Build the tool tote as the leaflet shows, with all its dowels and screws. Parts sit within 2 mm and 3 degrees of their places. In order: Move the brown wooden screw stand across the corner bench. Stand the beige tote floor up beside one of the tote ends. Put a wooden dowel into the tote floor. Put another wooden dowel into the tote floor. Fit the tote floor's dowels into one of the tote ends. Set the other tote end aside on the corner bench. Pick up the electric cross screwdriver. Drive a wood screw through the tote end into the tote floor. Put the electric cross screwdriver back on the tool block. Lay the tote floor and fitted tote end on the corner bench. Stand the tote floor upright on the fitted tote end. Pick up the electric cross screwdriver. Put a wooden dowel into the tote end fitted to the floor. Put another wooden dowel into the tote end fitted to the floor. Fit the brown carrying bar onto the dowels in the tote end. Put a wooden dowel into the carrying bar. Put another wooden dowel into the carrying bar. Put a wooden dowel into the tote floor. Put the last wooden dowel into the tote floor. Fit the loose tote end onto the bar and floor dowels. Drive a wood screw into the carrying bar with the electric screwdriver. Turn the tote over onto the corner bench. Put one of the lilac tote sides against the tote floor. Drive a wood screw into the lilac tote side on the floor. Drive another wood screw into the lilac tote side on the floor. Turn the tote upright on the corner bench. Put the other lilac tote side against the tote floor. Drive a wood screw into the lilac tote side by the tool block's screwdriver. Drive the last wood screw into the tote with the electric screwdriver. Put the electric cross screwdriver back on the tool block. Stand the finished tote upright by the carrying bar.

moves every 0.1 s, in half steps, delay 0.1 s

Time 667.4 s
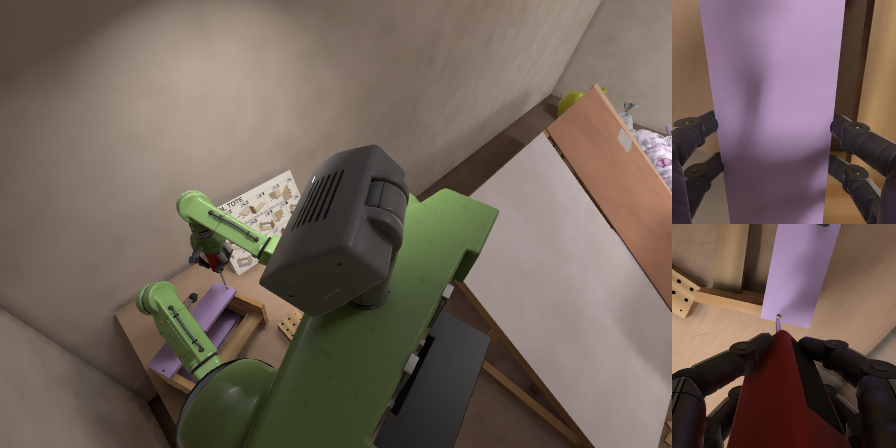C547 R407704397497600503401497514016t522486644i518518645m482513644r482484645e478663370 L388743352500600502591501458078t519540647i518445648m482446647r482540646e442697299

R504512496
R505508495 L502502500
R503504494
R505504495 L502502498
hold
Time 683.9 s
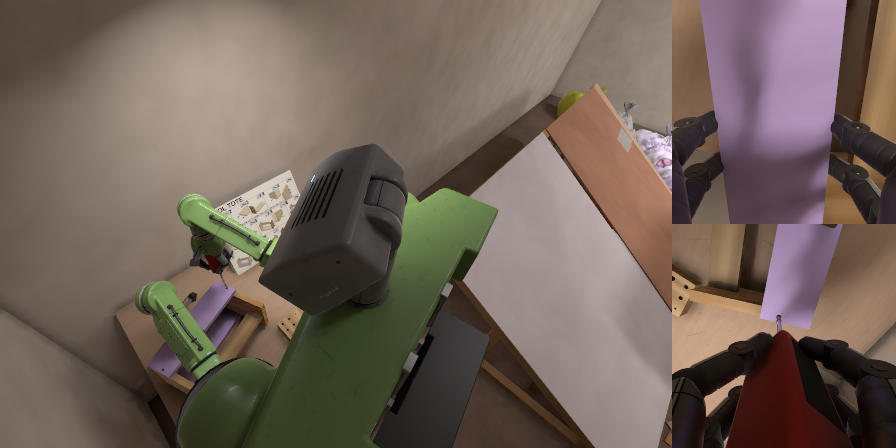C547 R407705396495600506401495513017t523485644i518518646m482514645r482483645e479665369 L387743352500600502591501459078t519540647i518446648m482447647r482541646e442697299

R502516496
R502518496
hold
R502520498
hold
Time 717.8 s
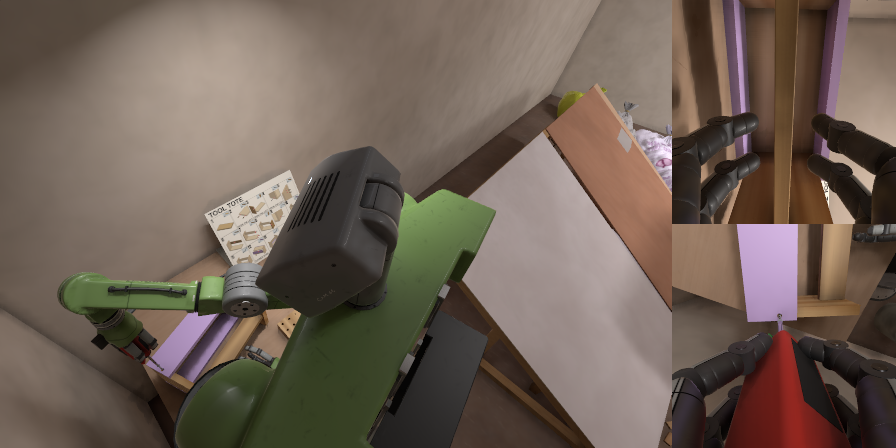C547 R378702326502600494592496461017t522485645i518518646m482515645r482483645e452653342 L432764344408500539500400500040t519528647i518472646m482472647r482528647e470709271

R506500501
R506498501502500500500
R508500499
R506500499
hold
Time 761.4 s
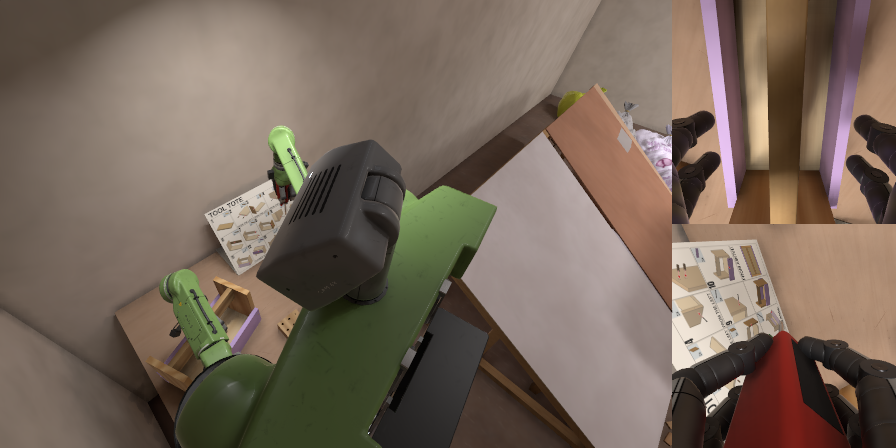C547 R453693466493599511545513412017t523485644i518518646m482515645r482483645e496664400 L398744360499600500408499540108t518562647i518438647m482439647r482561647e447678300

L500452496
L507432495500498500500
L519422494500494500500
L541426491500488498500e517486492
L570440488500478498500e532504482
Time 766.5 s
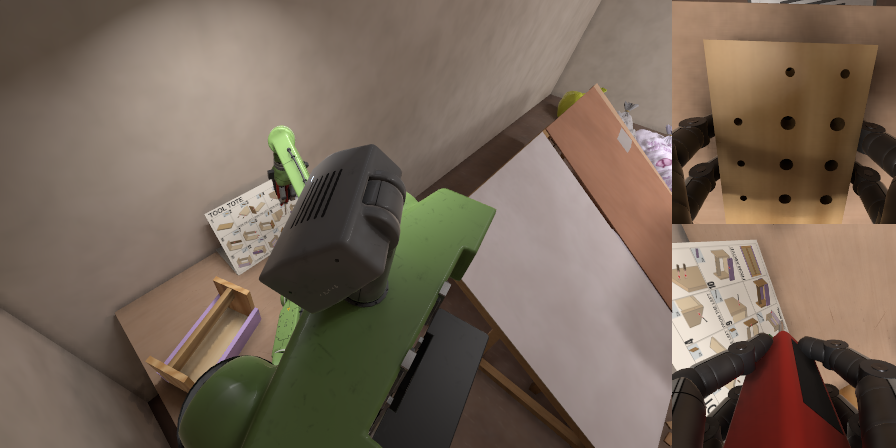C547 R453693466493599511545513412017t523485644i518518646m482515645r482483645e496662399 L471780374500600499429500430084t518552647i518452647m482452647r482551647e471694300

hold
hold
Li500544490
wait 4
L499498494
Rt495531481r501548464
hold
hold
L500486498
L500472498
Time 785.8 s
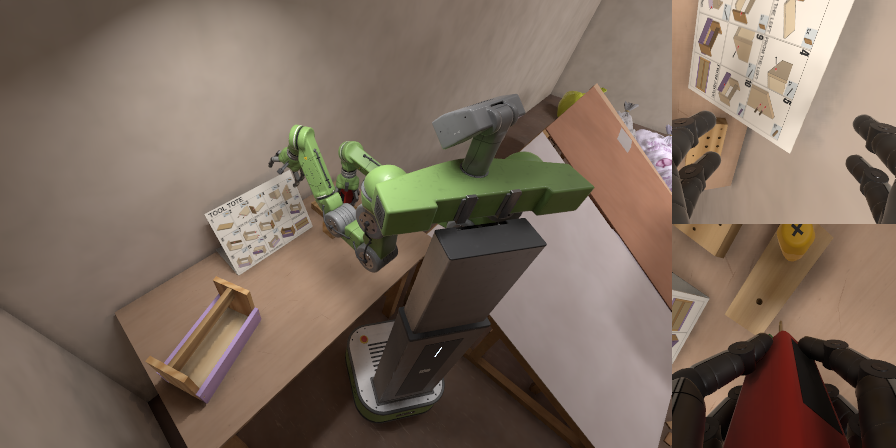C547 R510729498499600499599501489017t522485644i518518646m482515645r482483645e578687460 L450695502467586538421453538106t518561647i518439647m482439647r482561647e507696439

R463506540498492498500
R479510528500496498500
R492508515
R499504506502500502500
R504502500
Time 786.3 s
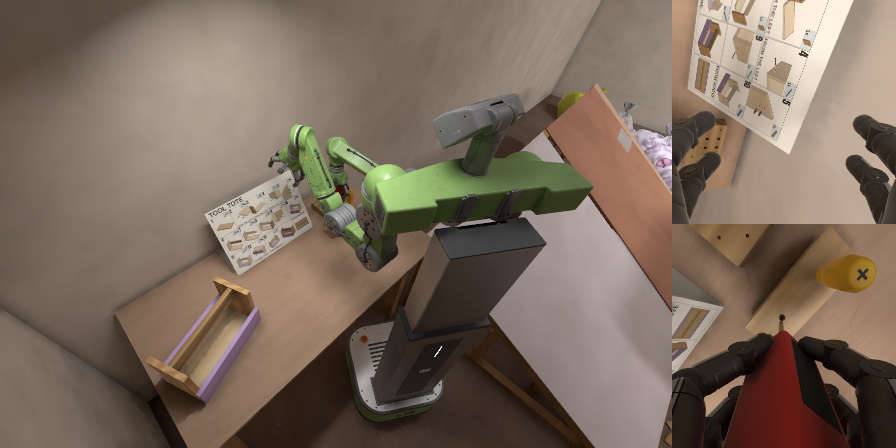C547 R502732506503600497600497495017t522485644i518518646m482515645r482483645e566679468 L450695502466586537421452538106t518561647i518439647m482439647r482561647e508696439

hold
hold
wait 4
R504496498
hold
hold
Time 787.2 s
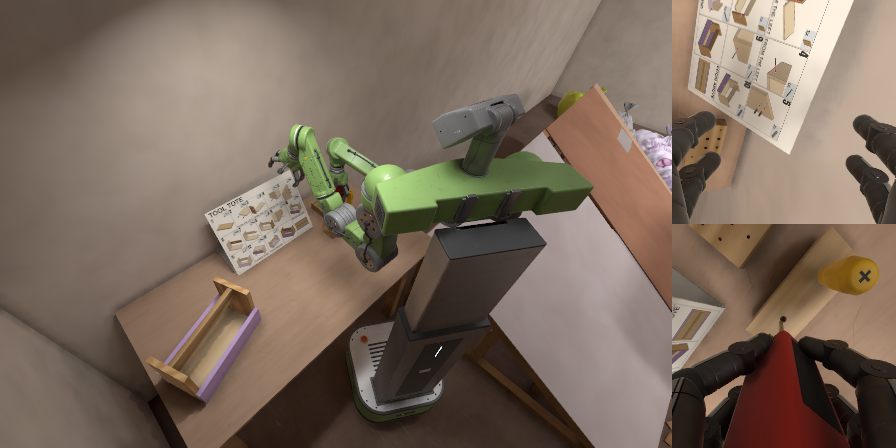C547 R502732506502600497600498495017t522485644i518518646m482515645r482483645e567680468 L450695502466586537421452538106t518561647i518439647m482439647r482561647e507696439

hold
R504496498500498500500
R504498498500494500500
R506500499500490500500
R506502499500490500500
R506506499500492500500
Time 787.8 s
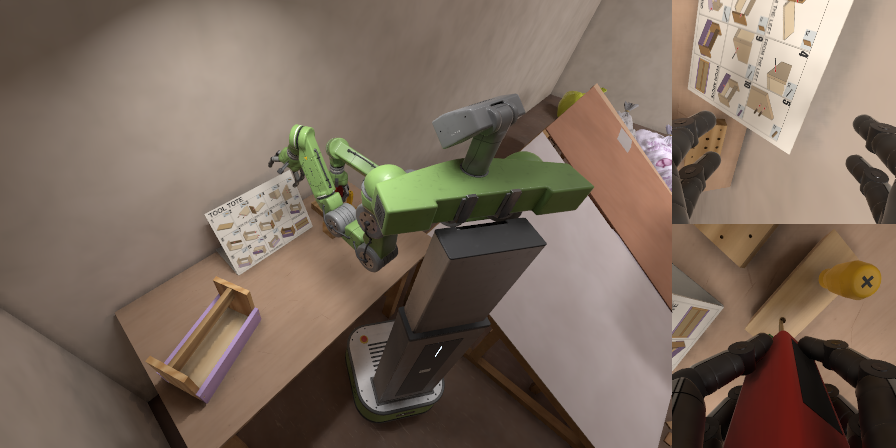C547 R503733507503600497600497500017t522485644i518518646m482515645r482483645e567681468 L450695502466586537421452538106t518561647i518439647m482439647r482561647e507696439

R506510499500494500500
R504516498e502516504
R504522498
R502528498
R502534498
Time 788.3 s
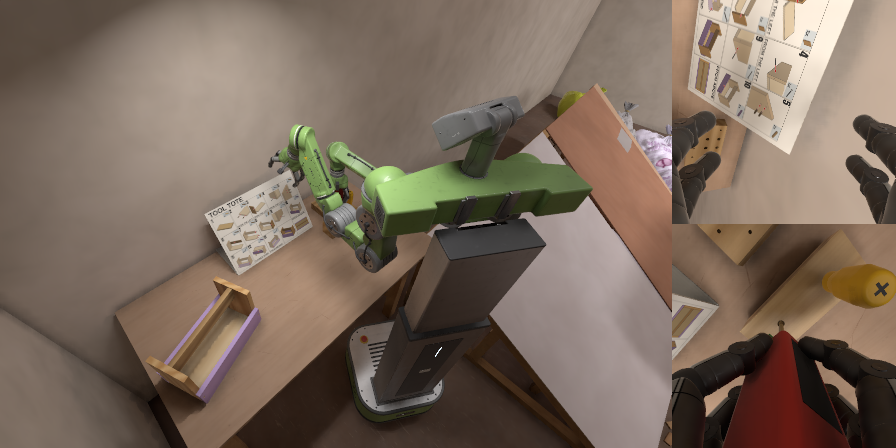C547 R503737507503600497600497503017t522485644i518518646m482515645r482483645e567684469 L450695502466586537421452538106t518561647i518439647m482439647r482561647e507697439

R504548496
R506562497t496532480i500450464m500454466r500547465
R506574499
R500536504
R504516498502500502500
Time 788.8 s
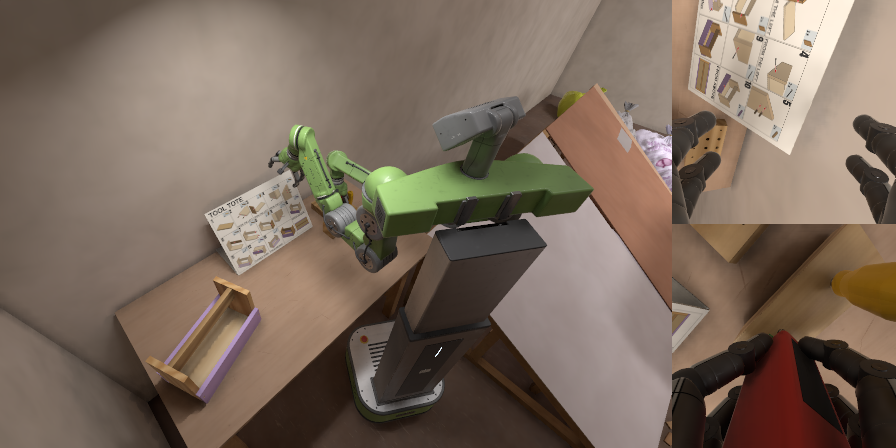C547 R503748507504600496600497503017t523485644i518518646m482515645r482483645e567689469 L449696503466586537421453538106t518561647i518439647m482439647r482561647e507697439

R507506495
hold
hold
hold
hold
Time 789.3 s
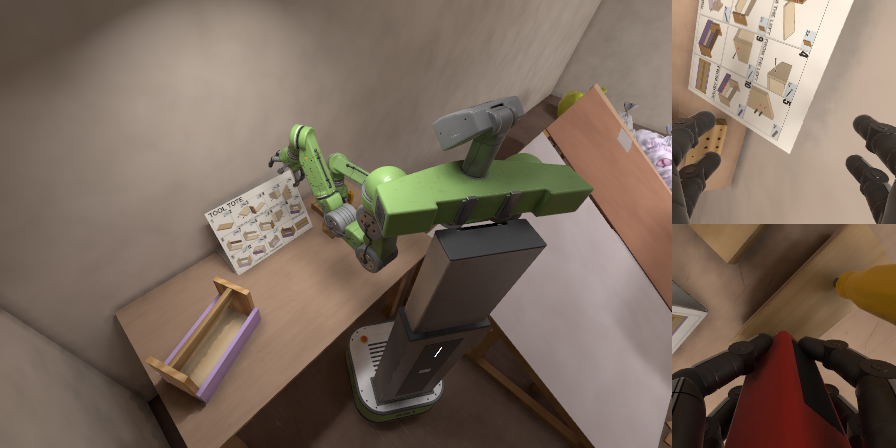C547 R503750507502600497600498503017t523485644i518518646m482515645r482483645e568691468 L450695502466586537421452538106t518561647i518439647m482439647r482561647e507697439

hold
hold
R504496496
R504500498
hold
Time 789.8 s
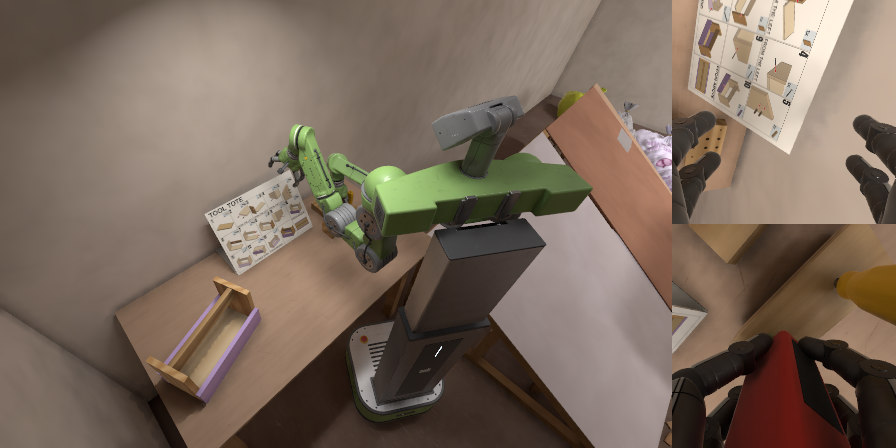C547 R503750507503600497600498503017t523485644i518518646m482515645r482483645e568691468 L450695502466586537421452538106t518561647i518439647m482439647r482561647e507697439

R504502498
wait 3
R504498498t497525486i500459475m500463476r500539476
Rt499509496i500484494m500486494r500515494
Rt500499500i500500501m500500501r500500501
Rt499499500i500501500m500501500r500499500
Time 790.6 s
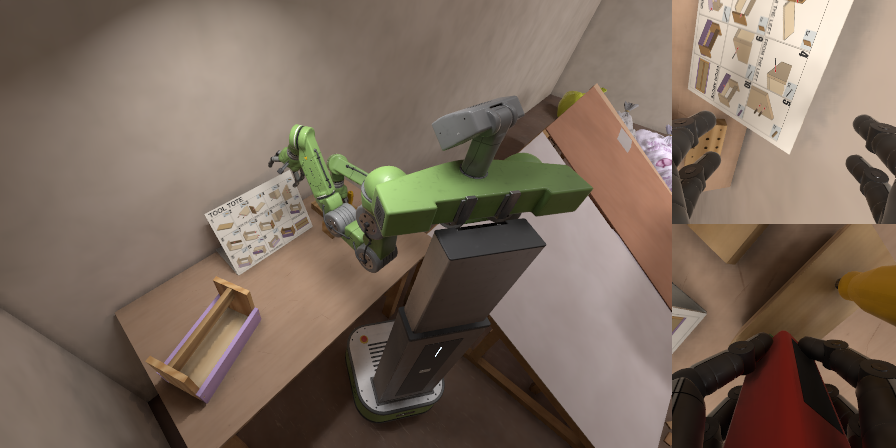C547 R503751507502600497600498503018t523485644i518518646m482515645r482483645e568691468 L450695502466586537421452538106t518561647i518439647m482439647r482561647e507697439

Rt499499500i500502500m500502500r500499500
Rt499498499i500502499m500502499r500499499
Rt498494500i500506500m500508500r500494500
Rt497485501i500513500m500517501r500486500
Rt497479502i500518500m500522501r500480501
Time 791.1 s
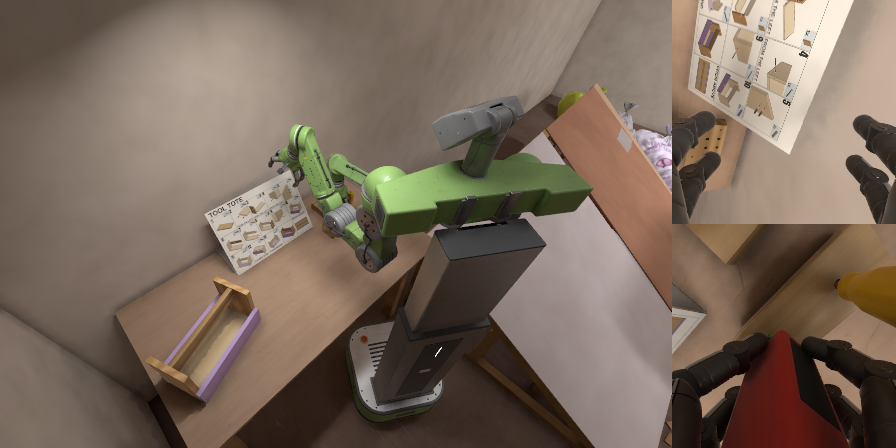C547 R503751507503600497600498503024t523482644i518521646m482517645r482480646e568691468 L450695502466586537421452538106t518561647i518439647m482439647r482561647e507697439

Rt497485501i500512500m500514500r500486500
Rt498495501i500505500m500506500r500494500
hold
hold
hold
R502496498
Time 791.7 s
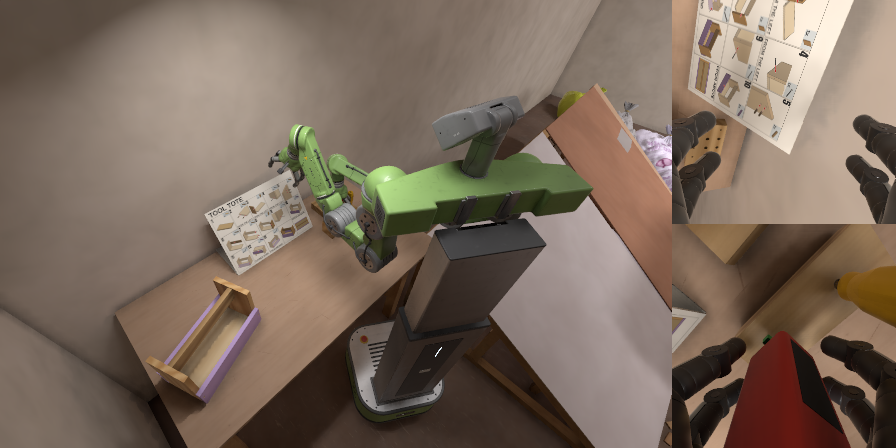C547 R503751507503600497600497503056t519464647i518536646m482536646r482463646e568691468 L450695502466586537421452538106t518561647i518439647m482439647r482561647e507697439

R502494498
R502486498
R502468498
R502448498
R502428500
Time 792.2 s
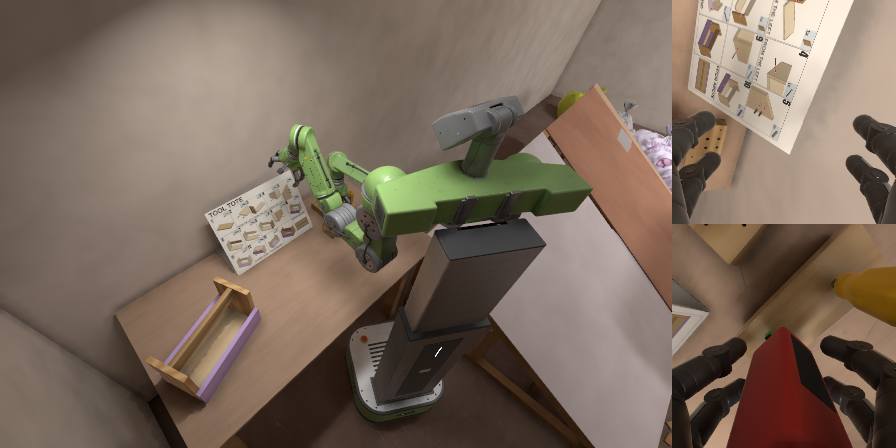C547 R503747507502600497600498503056t519464647i518536646m482536646r482463646e567690468 L450695502466586537421452538106t518561647i518439647m482439647r482561647e507697439

R502416500
R500408502
R498408502
R500414500
R502424500
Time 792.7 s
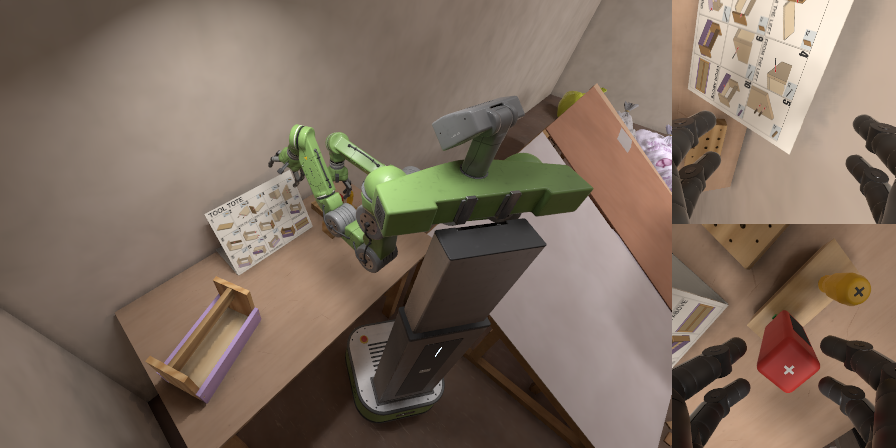C547 R502725508502600497600498503056t519464647i518536646m482536646r482463646e566678469 L450695502466586537421452538106t518561647i518439647m482439647r482561647e507697439

R504444498
R502462498
R504482498
hold
hold
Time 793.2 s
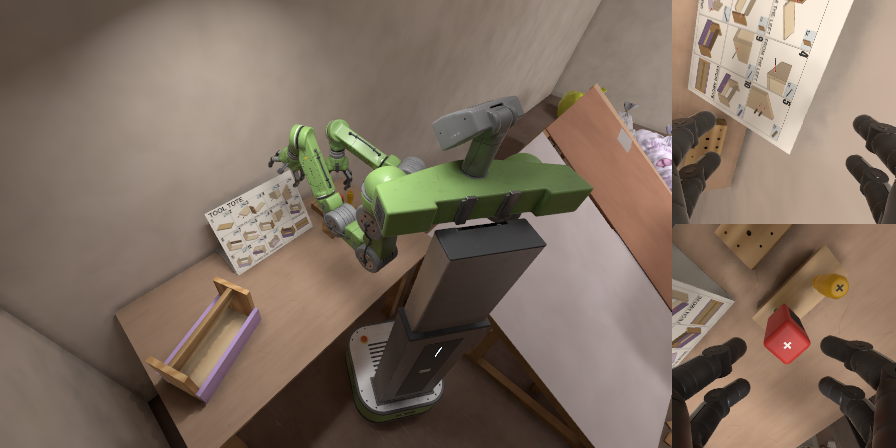C547 R502715508503600497600497503056t519464647i518536646m482536646r482463646e565668470 L450695502466586537421452538106t518561647i518439647m482439647r482561647e507697439

hold
hold
hold
hold
hold
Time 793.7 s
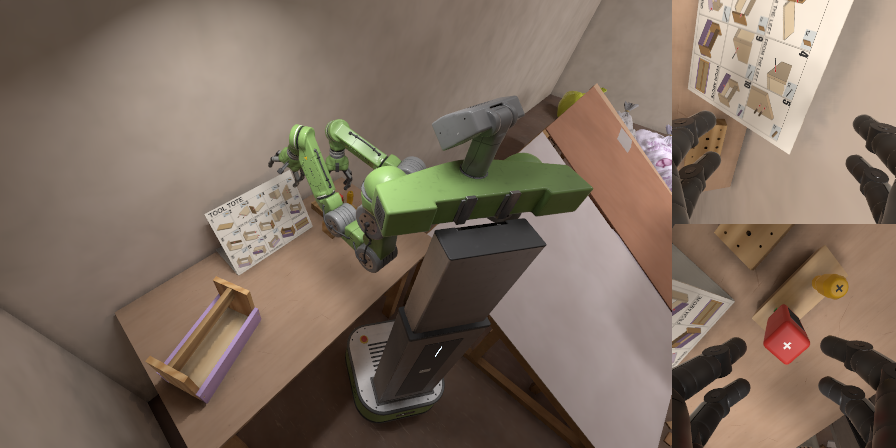C547 R502715508503600497600497503056t519464647i518536646m482536646r482463646e565668470 L450695502466586537421452538106t518561647i518439647m482439647r482561647e507697439

hold
hold
hold
hold
hold
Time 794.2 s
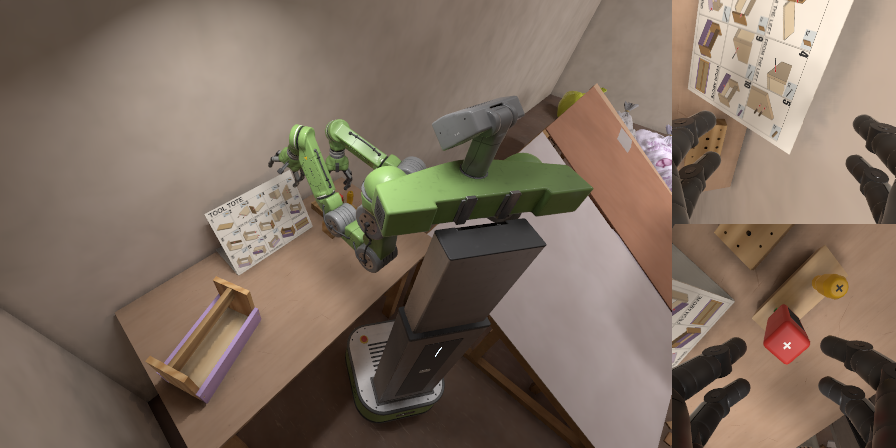C547 R502715508503600497600497503056t519464647i518536646m482536646r482463646e565668470 L450695502466586537421452538106t518561647i518439647m482439647r482561647e507697439

done
